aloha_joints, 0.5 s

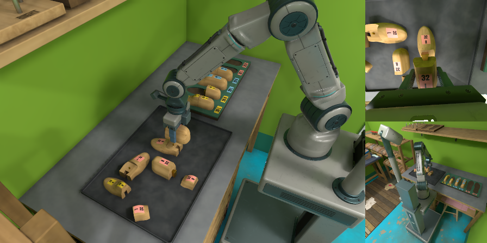R joints -36 29 -17 111 12 42 13, 494 182 123, 0 0 -100, -1 -100 0, 55. Torso joints 516. Base. Camera 202 727 802, 31 -63 -71, -90 -44 0
[-0.637, 0.504, -0.299, 1.934, 0.214, 0.734, 0.223, 0.50, 0.516, 0.000, 0.000, 0.000]

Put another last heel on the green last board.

[-0.345, 0.435, -0.319, 2.049, 0.204, 0.688, -0.095, 0.46, 0.516, 0.000, 0.000, 0.000]
